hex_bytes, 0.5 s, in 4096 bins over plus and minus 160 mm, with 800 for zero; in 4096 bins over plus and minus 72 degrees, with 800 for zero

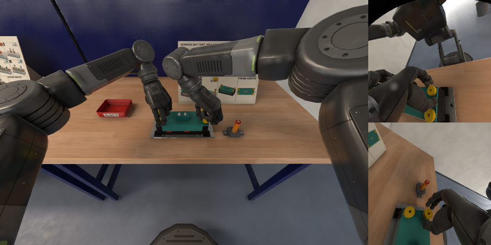R 87 327 343, 0 100 1, 92 0 -38, 34, tips 15 22 124, 24 71 125, 6 72 125, -10 40 66, -22 39 60. L -100 328 341, 1 100 0, -49 1 87, 34, tips 15 -22 124, 24 -71 126, 7 -71 126, -10 -40 66, -21 -39 60. Base. Head 0 36. Camera 412, 0 71 70, 100 0 0

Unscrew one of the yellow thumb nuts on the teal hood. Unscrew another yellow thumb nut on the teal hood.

7F17FF7FE802800805BEB80A84A8008007CE8008007AF7FF8008008008008008007FB8097F1800800800C4A7FE7B68007FE86B7FF800862800800800800800800800800800800800800
